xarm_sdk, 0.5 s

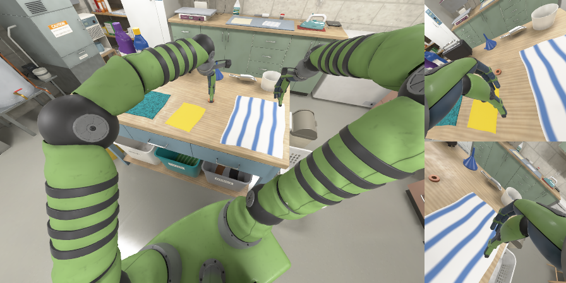R 415 -593 174, -3 3 -100, 88 -47 -5, 48, tips 15 5 146, 23 67 144, 6 68 144. L 563 -295 199, -7 -1 -100, -88 47 5, 50, tips 15 -2 145, 23 -67 144, 6 -67 144. Camera 38 -36 608, 54 -27 -80, -45 -89 0
right.set_servo_cartesian([414.7, -592.8, 173.6, -177.4, -0.7, 61.6])
right.set_gripper_position(344)
right.move_thumb(15.4, 4.8, 145.6)
right.move_index(23.1, 67.3, 143.9)
right.move_middle(6.0, 67.9, 143.8)
left.set_servo_cartesian([563.2, -294.9, 198.6, 176.9, -2.4, -118.2])
left.set_gripper_position(360)
left.move_thumb(15.3, -2.3, 145.3)
left.move_index(23.1, -67.3, 143.9)
left.move_middle(6.0, -67.4, 143.8)

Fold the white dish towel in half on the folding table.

right.set_servo_cartesian([373.1, -629.9, 135.7, -176.2, 0.2, 47.8])
right.set_gripper_position(205)
right.move_thumb(15.4, 15.3, 146.5)
right.move_index(23.1, 63.1, 143.7)
right.move_middle(6.0, 63.9, 143.6)
left.set_servo_cartesian([558.6, -421.5, 139.7, 176.6, -4.1, -131.8])
left.set_gripper_position(206)
left.move_thumb(15.3, -21.2, 147.4)
left.move_index(22.1, -57.4, 141.9)
left.move_middle(5.9, -60.5, 142.7)
